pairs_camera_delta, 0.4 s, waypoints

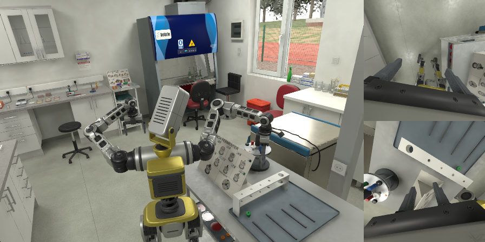R 467 176 1293, 8 90 43, -33 44 -84, 43. L -307 77 1498, 7 92 39, 99 -12 11, 110. Base. Camera 1004, -7 -92 -39

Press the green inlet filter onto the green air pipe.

R: position x=-30 y=+109 z=-83 rotation rx=+4.9 ry=+18.5 rz=+17.4 grip=-1 | L: position x=+0 y=+0 z=+0
